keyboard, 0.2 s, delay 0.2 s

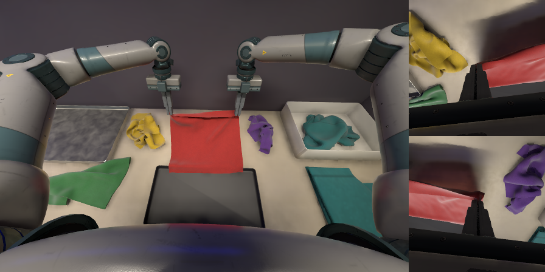R 155 501 476, -1 98 -20, 100 1 -1, 2. L -163 504 485, -1 98 -21, 100 0 -6, 2. Base. Camera 685, 0 83 56, 100 0 0

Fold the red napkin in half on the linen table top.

R> f2 w4 x1 L> f3 w5 x1
